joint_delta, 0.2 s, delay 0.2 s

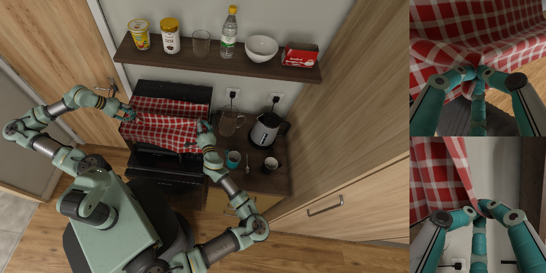R joints 78 18 -84 109 21 -31 109, 526 189 363, 42 90 -9, 55 -18 82, 0, tips 0 -2 145, 8 4 149, -4 5 148. L joints 90 121 -73 133 -90 72 -33, 294 453 333, 62 -26 -74, 67 -33 67, 1, tips 0 6 147, 5 -8 148, -10 -5 147. Torso joints 489. Camera 174 -247 1173, 34 39 -86, 79 -62 3

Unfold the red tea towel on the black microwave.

R489512503520495491501555t500529477i458476456m539474457 L486496514503498520488547t500467474i463526459m539521463
